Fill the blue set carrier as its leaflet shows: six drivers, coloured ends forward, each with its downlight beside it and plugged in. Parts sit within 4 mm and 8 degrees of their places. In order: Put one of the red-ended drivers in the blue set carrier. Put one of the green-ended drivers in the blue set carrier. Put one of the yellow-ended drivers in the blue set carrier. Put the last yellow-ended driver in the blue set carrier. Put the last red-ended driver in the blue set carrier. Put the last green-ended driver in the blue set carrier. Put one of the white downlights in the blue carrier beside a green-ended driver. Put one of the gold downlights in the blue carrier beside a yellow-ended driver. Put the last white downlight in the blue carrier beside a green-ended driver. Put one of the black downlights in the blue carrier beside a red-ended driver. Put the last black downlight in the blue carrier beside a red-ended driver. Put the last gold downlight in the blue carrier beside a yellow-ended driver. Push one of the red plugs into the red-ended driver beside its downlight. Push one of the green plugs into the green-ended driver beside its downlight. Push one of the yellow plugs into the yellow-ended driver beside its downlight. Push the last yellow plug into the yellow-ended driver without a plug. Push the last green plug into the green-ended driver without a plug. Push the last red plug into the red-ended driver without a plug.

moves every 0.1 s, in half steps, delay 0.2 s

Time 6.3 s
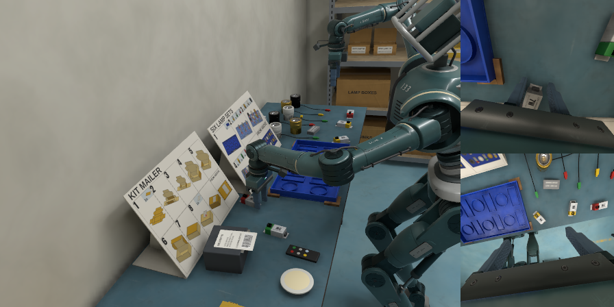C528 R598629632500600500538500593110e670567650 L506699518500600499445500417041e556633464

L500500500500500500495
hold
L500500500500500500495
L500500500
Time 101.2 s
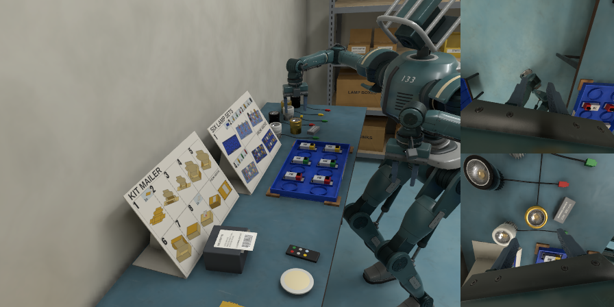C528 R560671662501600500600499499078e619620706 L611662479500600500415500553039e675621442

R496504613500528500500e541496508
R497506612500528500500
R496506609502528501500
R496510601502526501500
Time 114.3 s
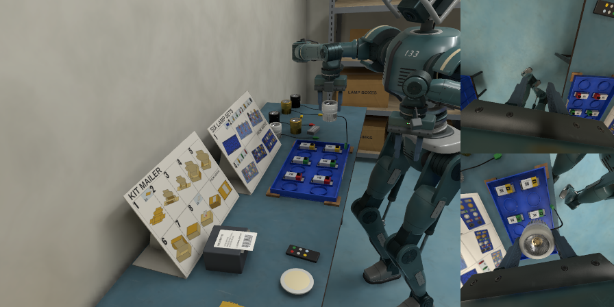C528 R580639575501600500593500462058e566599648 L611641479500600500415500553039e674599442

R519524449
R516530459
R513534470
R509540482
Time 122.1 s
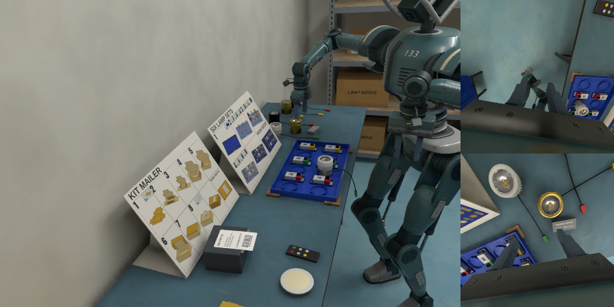C528 R564673654499600500551500586077e617600705 L611641479500600500415500553039e675599442

R495530540502488501504
R495528524
R496520513
R498510506500500500497
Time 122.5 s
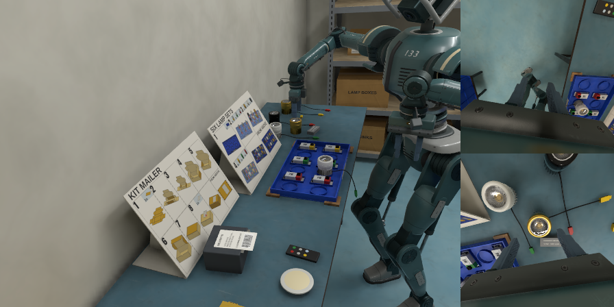C528 R562678665499600500538500592081e620600706 L611641479500600500415500553039e675599442

R499504502
hold
hold
hold
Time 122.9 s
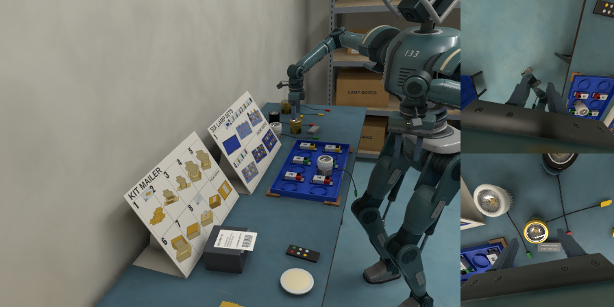C528 R561680666499600500538500592078e620600706 L611641479500600500415500553039e675599442

R501506498
R501514498500500500503
R498528499
R498538499501500498495
R498544499
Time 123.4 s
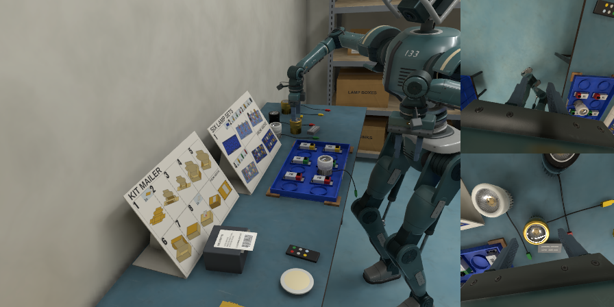C528 R561683666499600500538500592081e619601706 L611641479500600500415500553039e674599442

R498540499500500500497
R499530498
R500520500
R500510500
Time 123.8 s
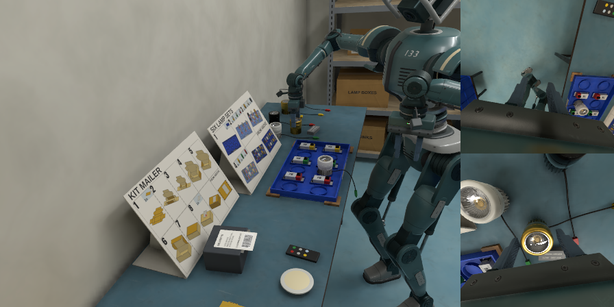C528 R561691666500600500538500592075e615603704 L611641479500600500415500553039e674599442

hold
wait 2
R500500500500500500495
hold
hold
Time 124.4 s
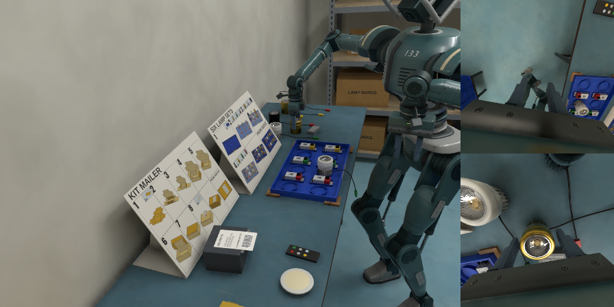C528 R561692666500600500538500592075e615603704 L611641479500600500415500553039e675599442

R500500500500500500495
hold
R500500500500500500495
hold
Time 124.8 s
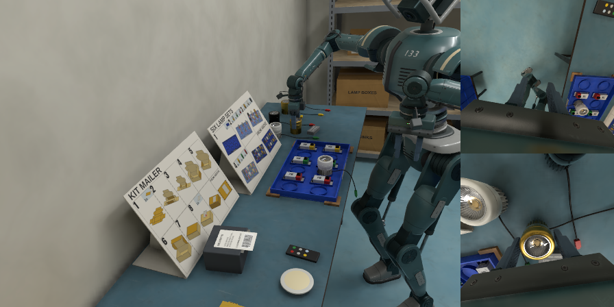C528 R561692666500600500538500592065e615603704 L611641479500600500415500553039e675599442

R500500500500500500495
hold
hold
hold
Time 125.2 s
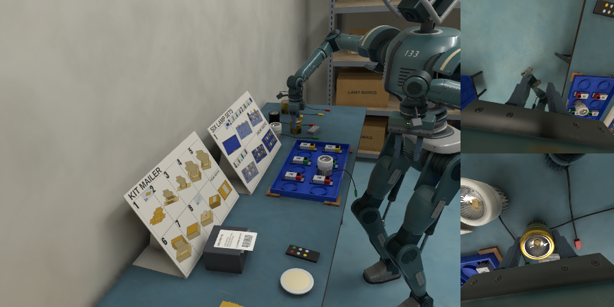C528 R561692666500600500538500592058e615603704 L611641479500600500415500553039e675599442

R500500500500500500495
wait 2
R499494502
R501490502
R503480505
R504472507
R506460514
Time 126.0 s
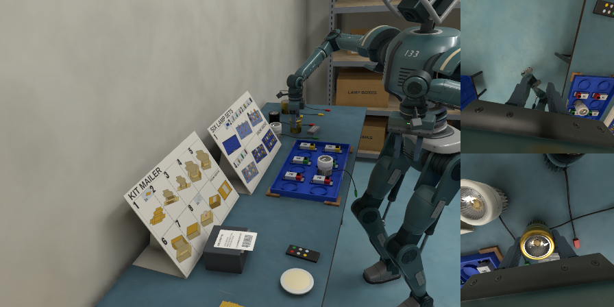C528 R561691666500600500538500592058e615603704 L611641479500600500415500553039e674599442

R507452519
R507440525
R510434530
R512430537
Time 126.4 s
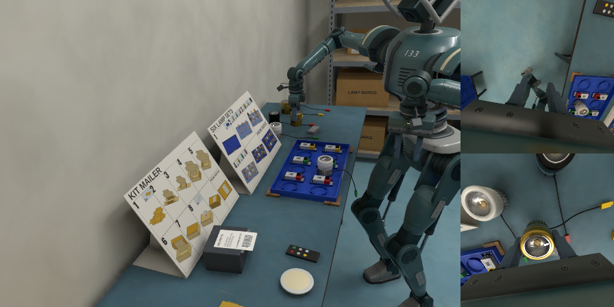C528 R562680670500600500538500592058e622599707 L611641479500600500415500553039e674599442

R513426541
R514426546
R516428546
R517426549
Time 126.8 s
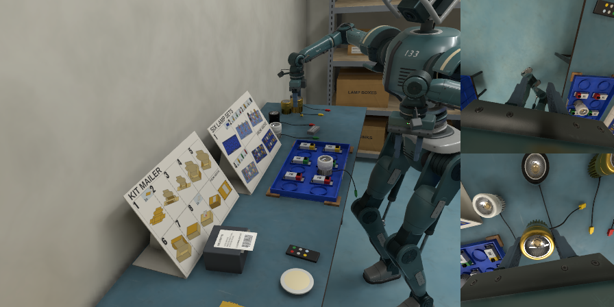C528 R565665679500600500538500592058e632596708 L611641479500600500415500553039e674599442

R518426547e539502503
R517430540500502500500
R516432532500504500500
R511440518501506498500
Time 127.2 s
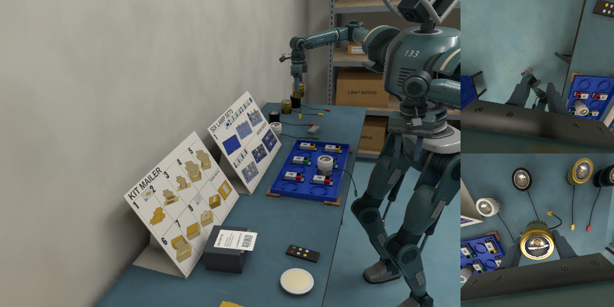C528 R569649688500600500539500592058e641596709 L611641479500600500415500553039e674599442

R508448502501510498500
R504456485502516501500
R503464470500522500500
R503476455500528500500
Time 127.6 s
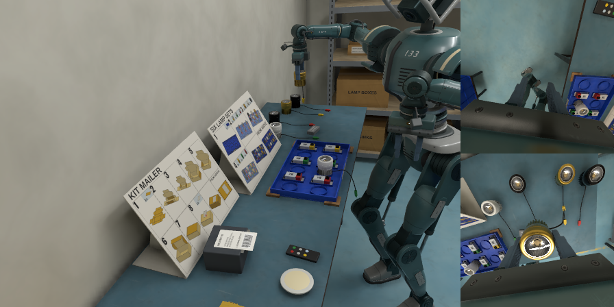C528 R571639690500600500544500590058e642595709 L611641479500600500415500553039e674599442

R502486442500532500500
R502494434500534500500
R503498430498536499500
R502500428500538500500
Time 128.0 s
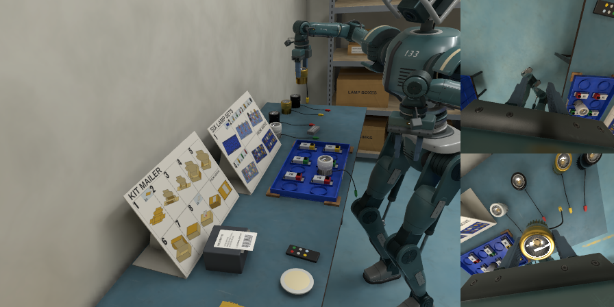C528 R571634678500600501564499577058e637595709 L611641479500600500415500553039e674599442

R502500430500538500500
R502500430500538500500
R503500430498538499500
R505502431498538499500
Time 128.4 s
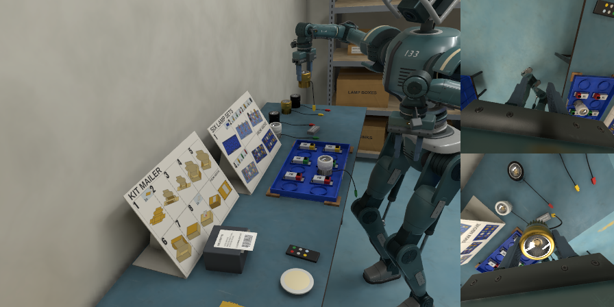C528 R572634662500600501583499556058e629596708 L611641479500600500415500553039e674599442

R508502427499538502500
R511500426499538502500
R513500425500538500500
R518502424498538499500
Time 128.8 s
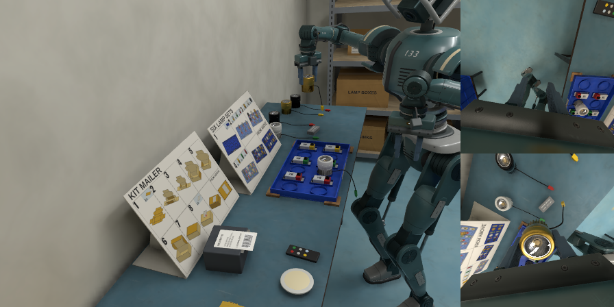C528 R573634647499600501595500531058e617597705 L611641479500600500415500553039e674599442

R523504421498538499500e437500472 Le500502500
R527504420500538500500
R529504421500538500500
R528506423498538499500
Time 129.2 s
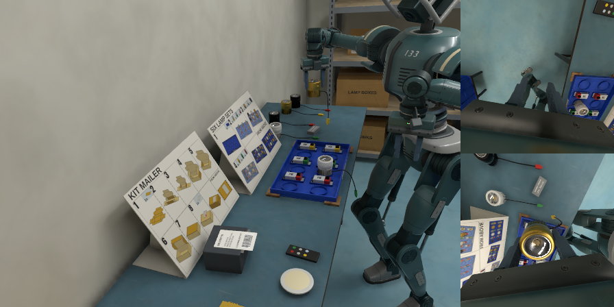C528 R578635630500600501600500504058e603598699 L611641479500600500415500553039e674600442

R528506423498538499500
R530508423500536500500
R531510422500534500500e427494429
R533510422498532499500
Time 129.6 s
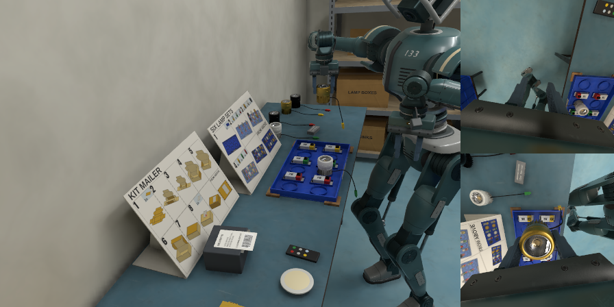C528 R584637614500600501597500477058e587599687 L611641479500600500415500553039e674600442

R534510426498526499500
R536514433500520500500
R534518439500516500500
R531524449498510499500e468504437
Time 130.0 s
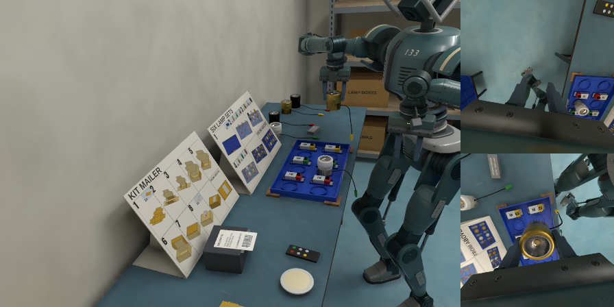C528 R591639598500600501591500459058e574598670 L611641479500600500415500553039e675599442

R528528460498506499500
R523534471
R519538478
R512542487
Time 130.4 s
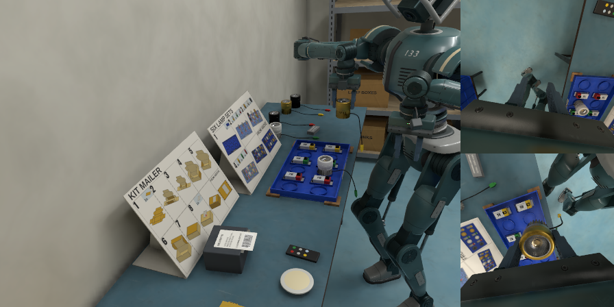C528 R597646589500600500589500454058e569600658 L611641479500600500415500553039e674599442

R506544493
R502546499
R499546502
R495548503
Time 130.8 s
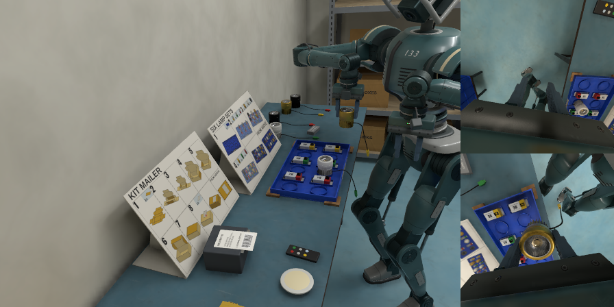C528 R599655587500600500589500454058e568606656 L611641479500600500415500553039e674599442

R491548504
R488546505
R483546508
R481544509
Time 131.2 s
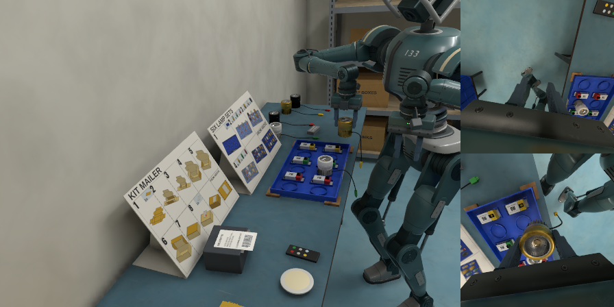C528 R597665588500600500589500454058e570612658 L611641479500600500415500553039e674599442

R478542510
R476538510
R474538509
R474536509
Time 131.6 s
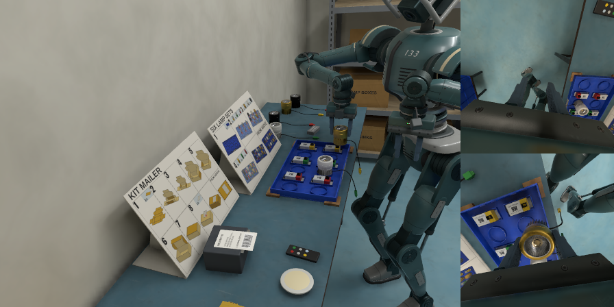C528 R593675590500600500589500454058e573616663 L611641479500600500415500553039e674599442

R476530510e507502512
R481526509
R483522508
R488518505
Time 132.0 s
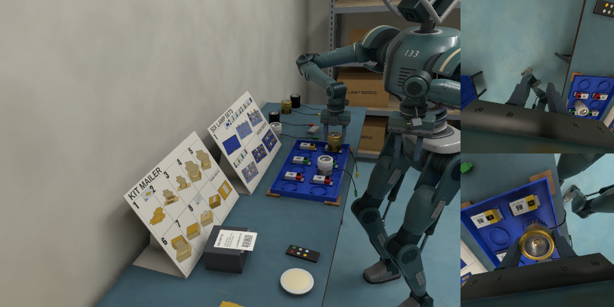C528 R588681592500600500589500454058e574617666 L611641479500600500415500553039e674600442

R493514504
R496508501
hold
hold
